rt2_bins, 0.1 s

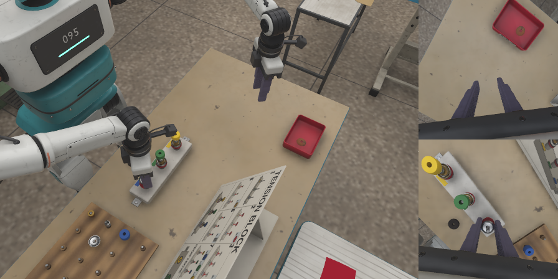R 421 -85 61, 0 0 -100, 75 -67 0, 30. L 534 338 129, 0 0 -100, 73 -68 0, 44. Base. Camera 801 -361 915, -30 48 -83, 82 58 3

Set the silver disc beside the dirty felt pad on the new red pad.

0 128 128 126 128 128 128 204 128 128 128 128 128 128 168 128 128 128
